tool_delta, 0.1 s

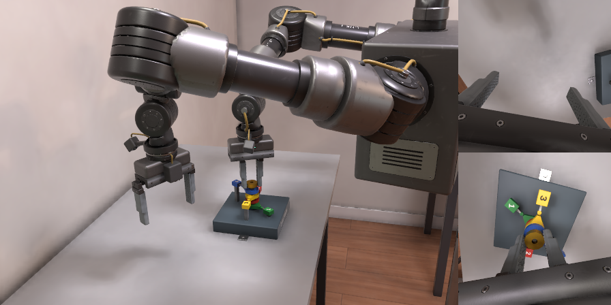R 33 514 1054, 0 100 0, -99 0 -15, 29. L -155 463 845, 0 100 0, 74 0 68, 110. Camera 626, -2 38 93, 100 5 0

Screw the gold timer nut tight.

R500500500500500565471 L500500500
